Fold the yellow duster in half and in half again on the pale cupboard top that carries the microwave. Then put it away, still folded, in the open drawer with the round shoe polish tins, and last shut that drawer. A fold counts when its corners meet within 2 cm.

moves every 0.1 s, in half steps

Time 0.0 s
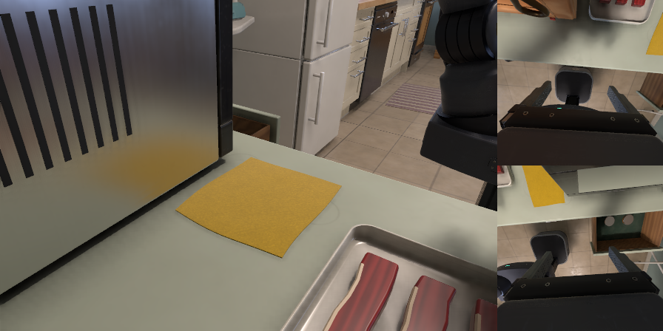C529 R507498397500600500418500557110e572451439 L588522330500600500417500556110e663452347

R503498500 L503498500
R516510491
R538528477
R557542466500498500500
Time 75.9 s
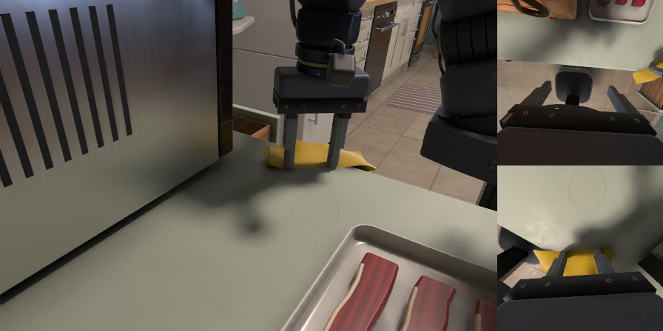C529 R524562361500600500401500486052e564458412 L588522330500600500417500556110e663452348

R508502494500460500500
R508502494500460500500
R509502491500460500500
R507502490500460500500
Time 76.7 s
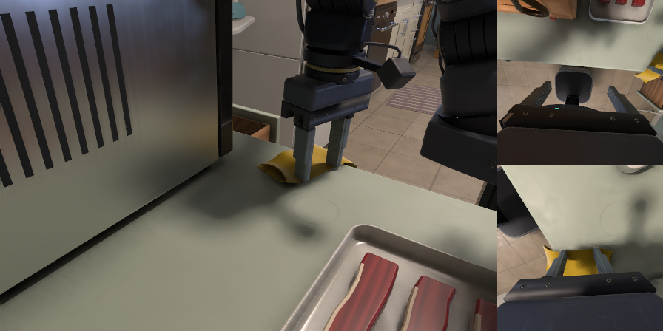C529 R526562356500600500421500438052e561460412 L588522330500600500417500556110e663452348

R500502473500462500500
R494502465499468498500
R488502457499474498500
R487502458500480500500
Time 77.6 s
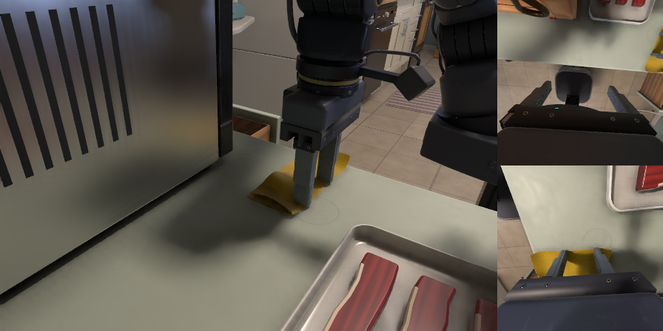C529 R522562344500600500443500418052e557466404 L588522330500600500417500556110e663452348

R505486504500500500503
R509468509500500500524
R516446515
R521438519
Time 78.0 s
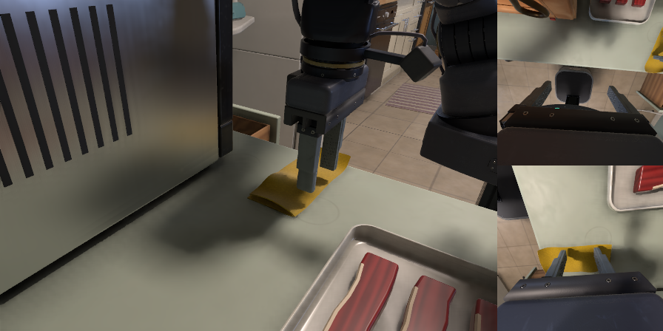C529 R524556346500600500443500418060e559463407 L588522330500600500417500556110e663452348

R517456513
hold
hold
R501500502
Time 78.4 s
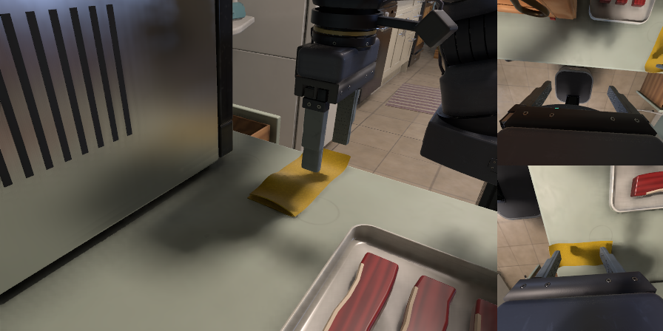C529 R525551347500600500443500418076e561461410 L588522330500600500417500556110e663452348

hold
hold
R503498500
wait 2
R499520498500502500504
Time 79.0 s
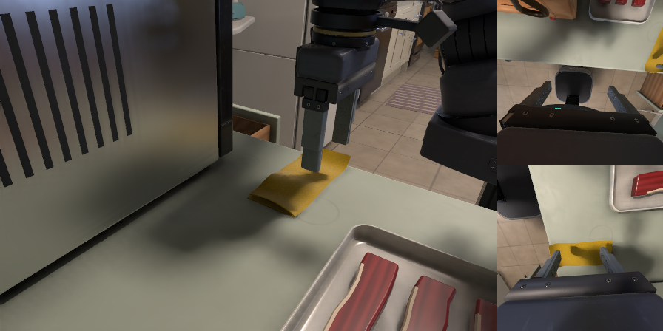C529 R525551348500600500443500418076e561461410 L588522330500600500417500556110e663452348

R498542497500504500500
R499546498
R500534500
R501520502
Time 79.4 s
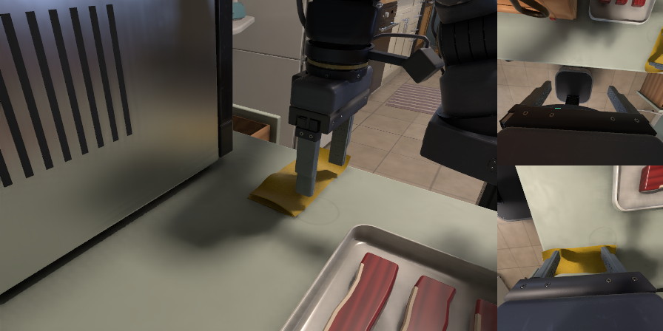C529 R525558347501600500442501419079e559464407 L588522330500600500417500556110e663452348

R504514502
R503512500
R503510500
R503506500
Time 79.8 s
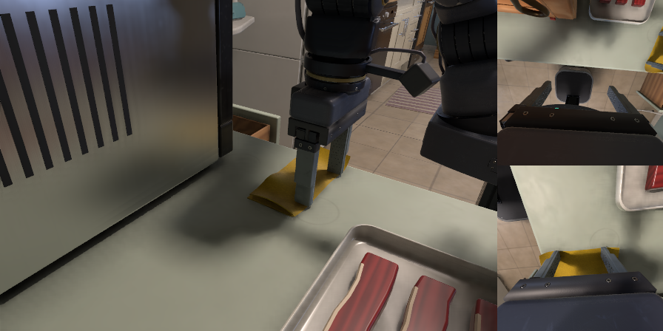C529 R525562347500600500442500419079e558464407 L588522330500600500417500556110e663452348

hold
hold
R503504500500500500495
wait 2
R503502500
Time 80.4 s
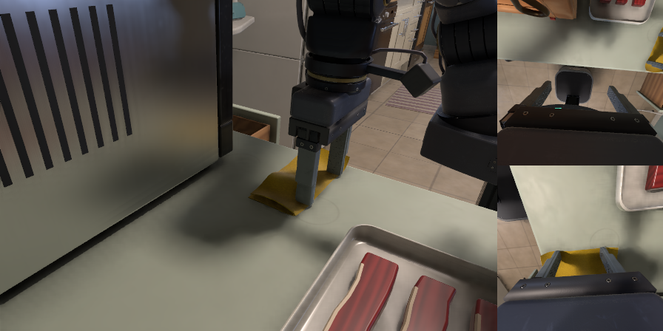C529 R525562347500600500442500419075e558464406 L588522330500600500417500556110e663452347

R501502502500502500495
hold
R504504502
R503504500500500500494
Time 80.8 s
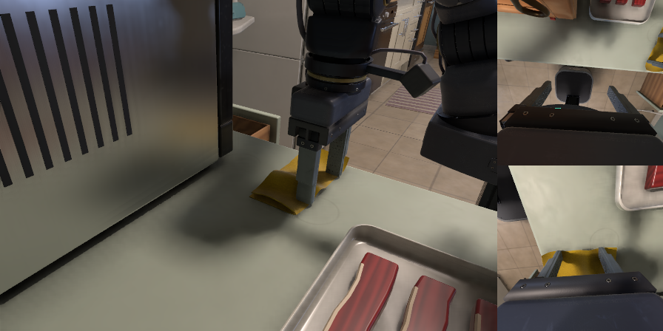C529 R525562347500600500441500419070e559464406 L588522330500600500417500556110e663452348

hold
hold
R503502500499500498495
R503504500
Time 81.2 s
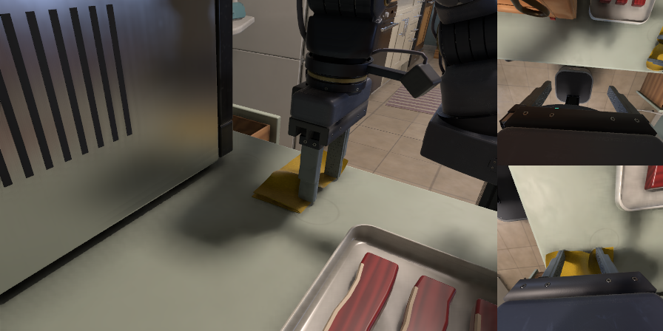C529 R525562347500600500441500419060e558464406 L588522330500600500417500556110e663452348

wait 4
R502504503500500500510
hold
hold
R503502500
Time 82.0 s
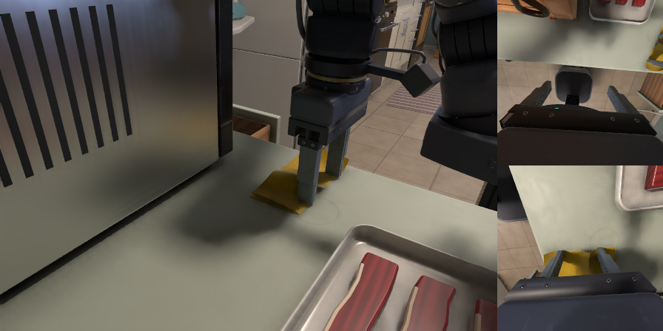C529 R525562347500600500441500419069e558464407 L588522330500600500417500556110e663452348

hold
hold
R503502500500500500510
hold
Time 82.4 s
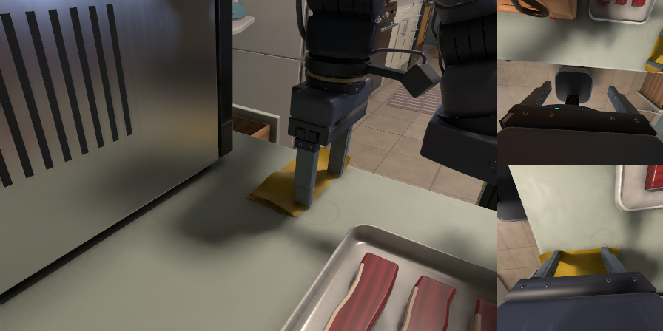C529 R525562347500600500441500419079e558464406 L588522330500600500417500556110e663452348

R502504503
hold
R504504502500500500504
R503502500
R503498500500500500497
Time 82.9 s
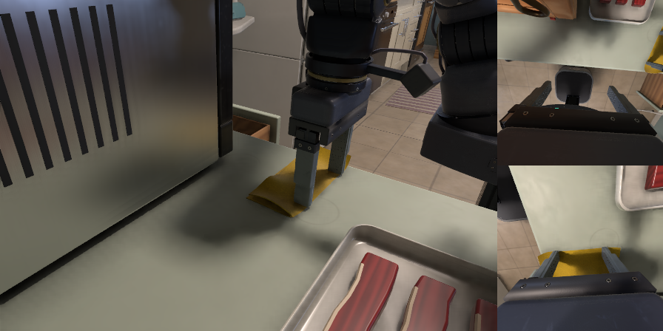C529 R525562347500600500441500419083e559464406 L588522330500600500417500556110e663452348

R503490500
R498480507499502498490
R482476523499506498479
R467480536500508500477
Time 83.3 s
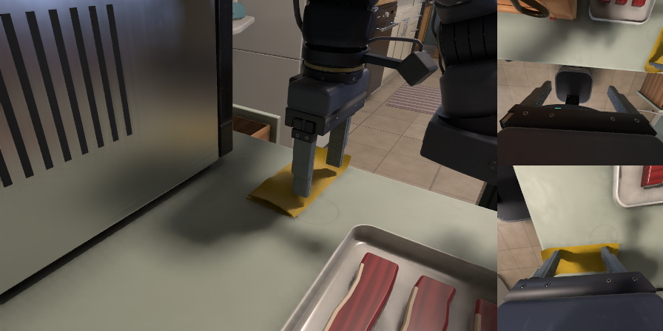C529 R523559349501600500440500420072e559463408 L588522330500600500417500556110e663452348

R462490543
R469502535
R484514519
R496516505500502500516
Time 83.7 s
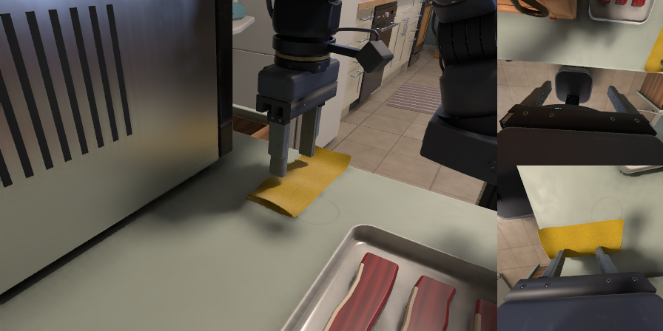C529 R516559356500600500438500422060e557464412 L588522330500600500417500556110e663452348

R503510500
R504504502500500500534
hold
R504500502498500501539
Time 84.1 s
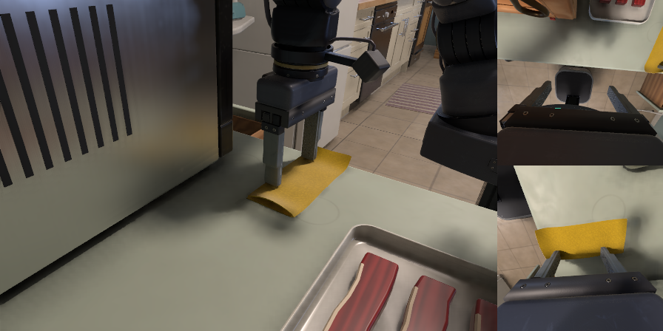C529 R517561356501600500438500422078e557464411 L588522330500600500417500556110e663452348

hold
R504498502
hold
R503500500
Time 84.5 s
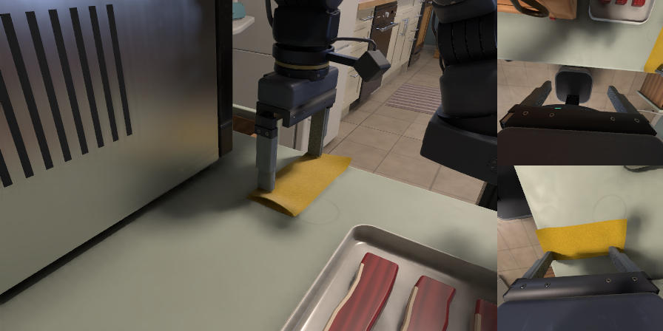C529 R517561356500600499437500422110e557464412 L588522330500600500417500556110e663452348

R503504500
R503506500
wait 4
R503504500
hold
hold
